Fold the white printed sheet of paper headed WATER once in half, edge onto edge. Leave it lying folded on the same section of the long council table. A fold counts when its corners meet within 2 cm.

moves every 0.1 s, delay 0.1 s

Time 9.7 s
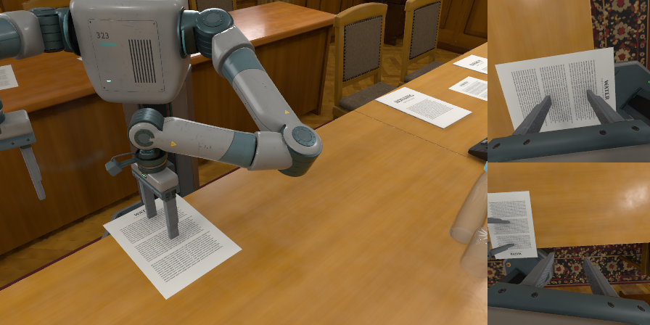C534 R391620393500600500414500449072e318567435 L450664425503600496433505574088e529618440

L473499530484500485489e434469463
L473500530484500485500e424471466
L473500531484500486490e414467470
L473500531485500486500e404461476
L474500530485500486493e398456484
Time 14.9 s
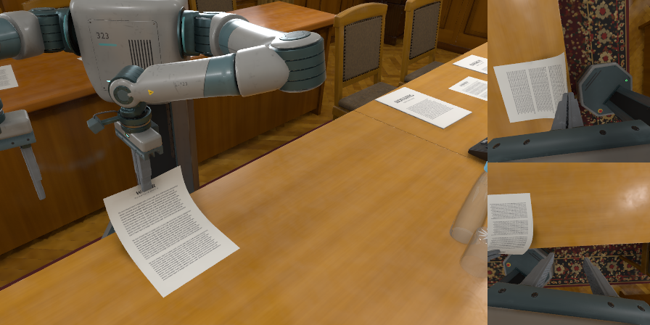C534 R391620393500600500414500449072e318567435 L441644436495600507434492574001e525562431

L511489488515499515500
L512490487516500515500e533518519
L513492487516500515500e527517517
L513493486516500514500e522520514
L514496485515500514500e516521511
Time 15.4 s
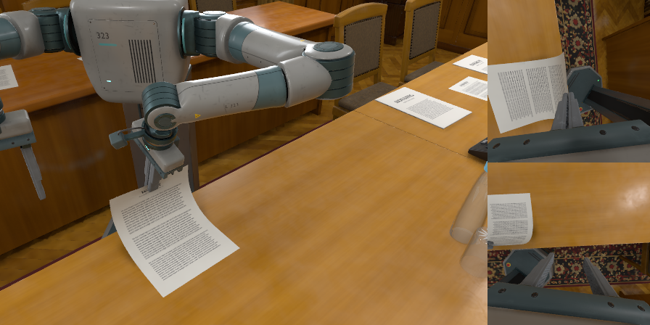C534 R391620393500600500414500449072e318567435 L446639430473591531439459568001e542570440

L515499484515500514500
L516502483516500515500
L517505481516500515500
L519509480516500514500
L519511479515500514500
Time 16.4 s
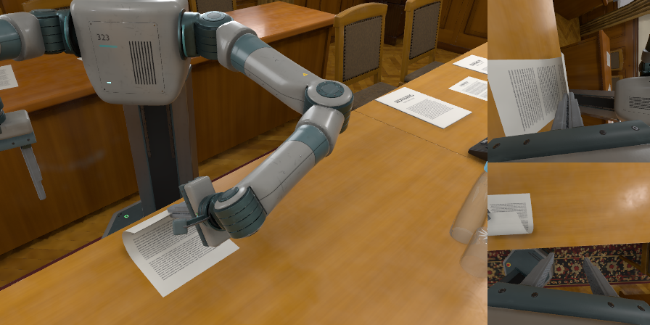C534 R392620393500600500414500449072e318567435 L461643414444554562464416540001e545593443

hold
hold
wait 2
L498500501
hold
hold
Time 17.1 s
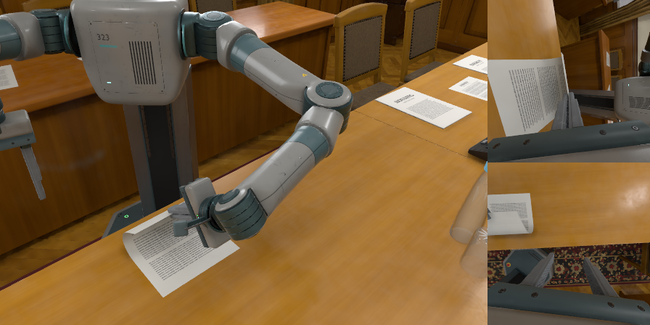C534 R391620393500600500414500449072e318567435 L460643414444554562464416540001e545593442

hold
R512505505500497500500 L504504495501500501500
R526510510500495500500 L509508489503500502500
R542516514500492500500 L515514483503500503500
R550520516500491500500 L518519480503501503500
R555522519500491500500 L519522479501501501500
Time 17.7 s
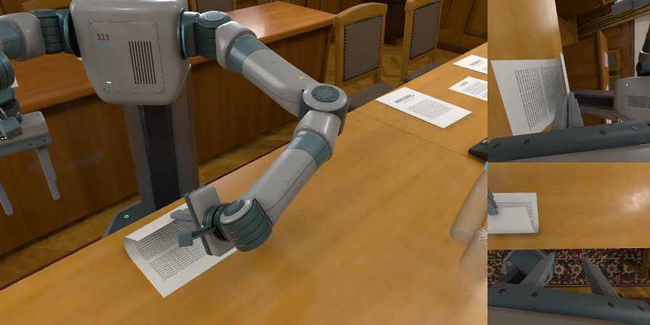C534 R397621395500600500416500446072e324568433 L462645411443552564465415539001e542595441

R555523519500492500500 L518524480
R554524519500493500500 L516525482498500498500
R554526519500494499500 L514526484496500497500
R554527519 L512526487495500496500
R553527519 L510526490495500495500e489502494
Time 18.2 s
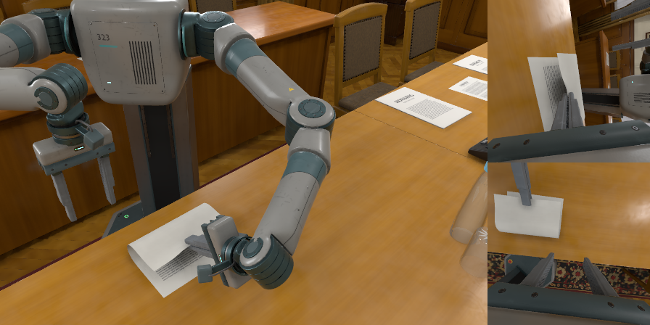C534 R424633403499600500424500435072e343574427 L471656401443551564466414539001e535601437

R551528519 L507522493496500496500e490501494
R550528518 L504516495497500497500
R547529517 L502510498498500498500
R544528516
R537525514
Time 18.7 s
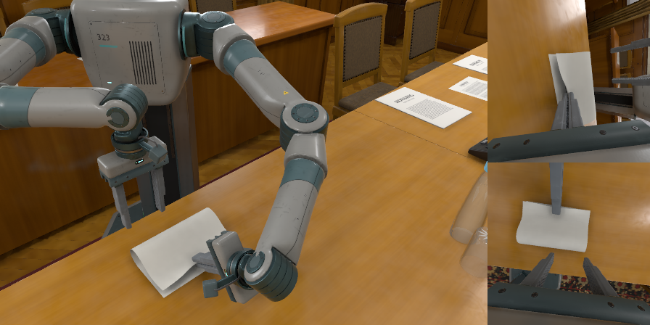C534 R447645411500600501425500434072e364581426 L475665398446558561462418543001e532602436

R529520511
R517512507
hold
R501502502
hold
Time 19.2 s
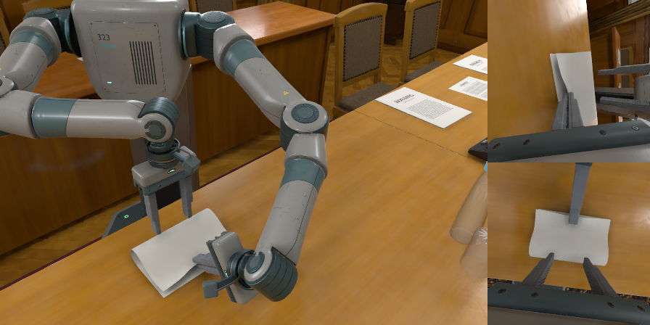C534 R459653415500600500425500434072e375586427 L475665398446558561462419543001e532602436

hold
R499508502
R498516502
R496522503
R495521504
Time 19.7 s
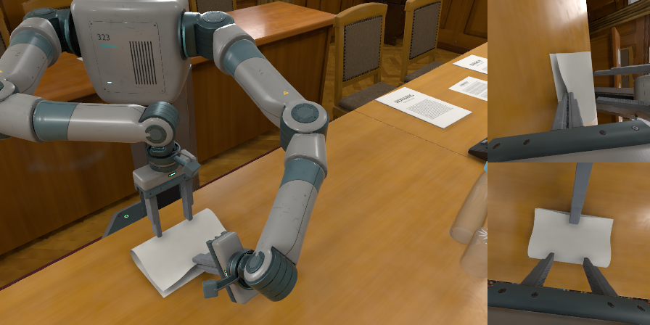C534 R459657415500600500425500434072e375587427 L475665398446558561462419543001e532602436

R495519505
R494518507
R494516507
R494514507
R494512507
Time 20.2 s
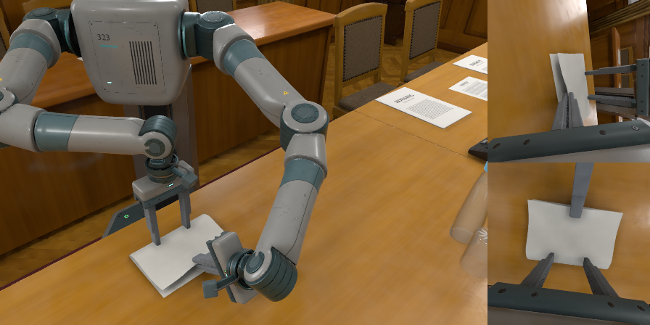C534 R457665417500600500425500434072e373592427 L475665398446558561462419543001e532602436

R495511507
R496511505
R497510502500499500508 L499500501500500500511
R498507501 L499499501
R498507501500500501519 L500498500
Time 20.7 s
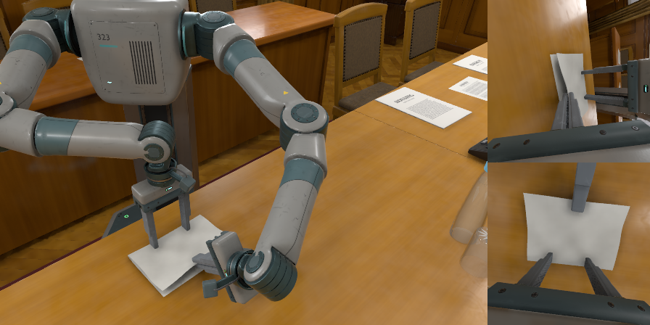C534 R456668419500600500425500434079e371595427 L474665398446558561462418543012e532602436

R498507500 L501497498499500499500
R499508501500500500517 L503495497497500498500
L506494494495500496500
R498508501500500500514 L509492490493500494500
L511489486492500492500
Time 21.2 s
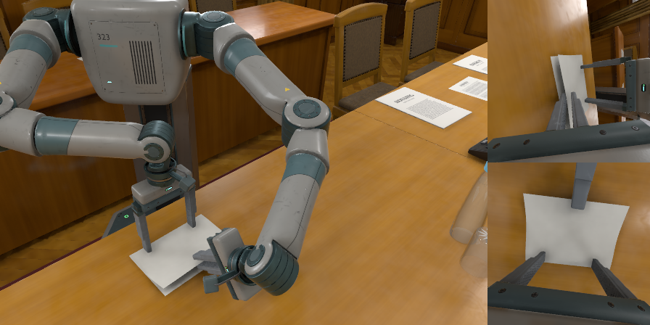C534 R456668419501600499425500434126e371595427 L476663396448562559459422547012e533600436

L513487486492500492500
L509490490494500495500
hold
L501499499499500499500
hold
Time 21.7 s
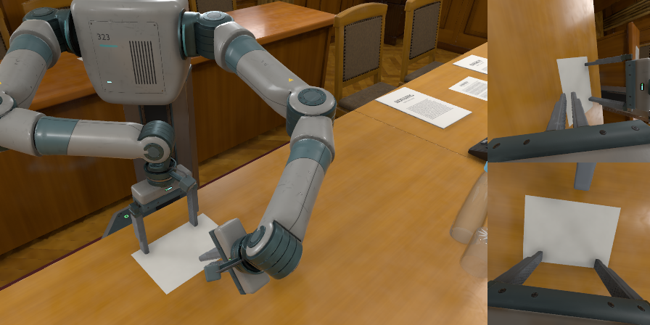C534 R456668419501600499425500434127e371595427 L480659391453571553453429553012e535594436

hold
R499504502 L502493497497500497509
R499499502 L504483494494500494528
R499494502 L507472494490500491500
R499488501 L509465499487500489523e520463510
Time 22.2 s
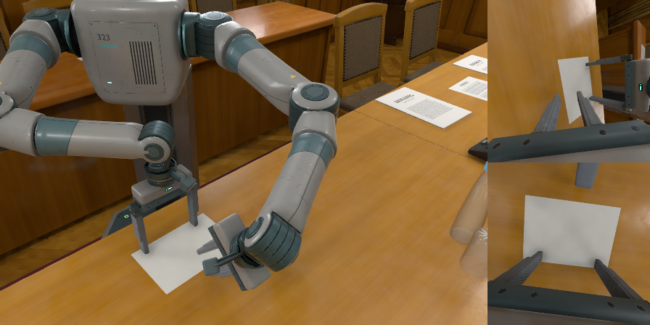C534 R456668419500600500425500434128e371595427 L481655390457575549450434556040e536591436

R499484501 L510460506486500488500e526460515
R498484501 L510459512486500488516e526462519
R497484502 L509464516488500489500e523468519
R496481502 L507471517491500492500
R491475503 L504482512495500495500
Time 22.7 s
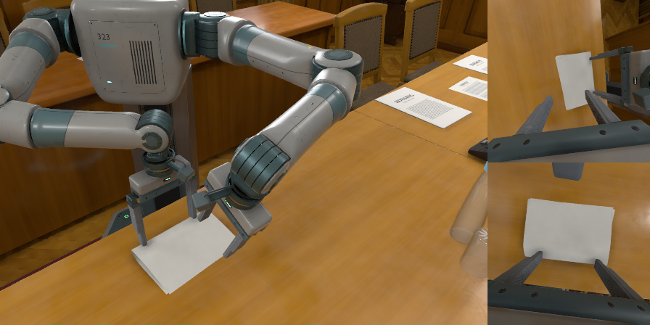C534 R455661419500600500425500434128e370591427 L486639393471590532440457568080e548575444

R485468504 L501491507
R479460503 L499498503
R473454500 L499500501
R467453497
R466457495
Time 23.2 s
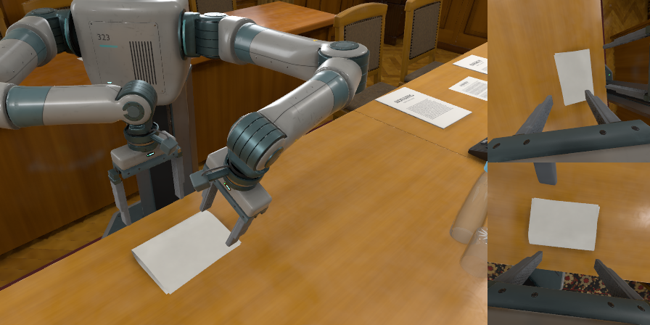C534 R447644420501600499425500434128e363582426 L487635395474592529439461569080e551572447

R476471496
R488487499
R496497501501500501500
hold
hold
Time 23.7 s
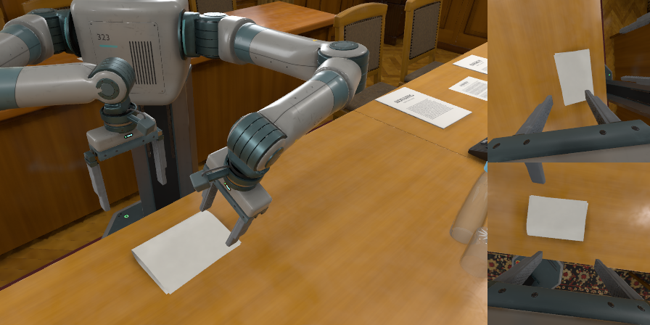C534 R440635418500600500425500434128e355575426 L487635395474592529439461569080e551572447

hold
hold
hold
R500501501 L499499501
hold
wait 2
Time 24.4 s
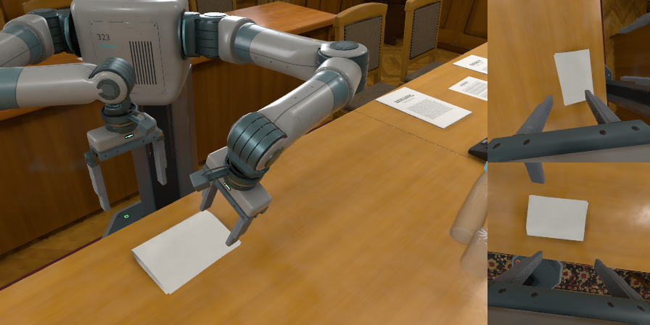C534 R440635418500600500425500434128e355575426 L487635395474592529439461569080e551572447

hold
hold
hold
hold
hold
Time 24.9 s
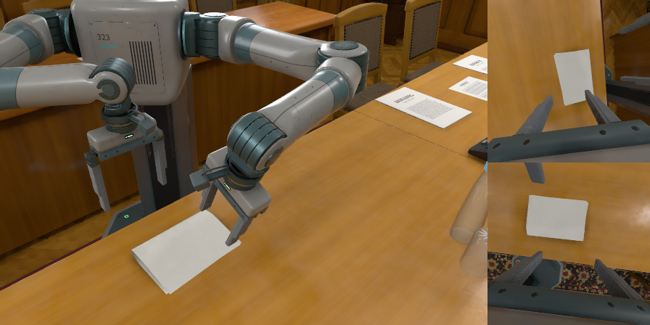C534 R440635418500600500425500434128e355575426 L487635395474592529439461569080e551572447

hold
hold
hold
hold
hold
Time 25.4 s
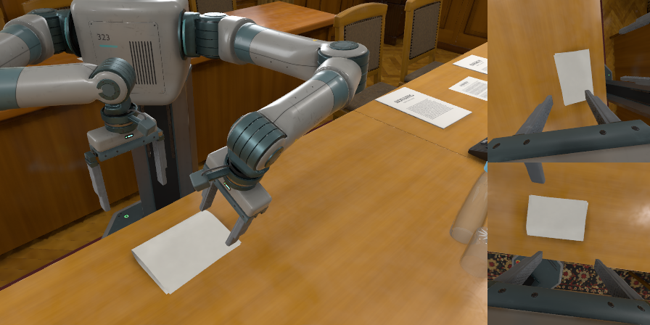C534 R440635418500600500425500434128e355575426 L487635395474592529439461569080e551572447

done
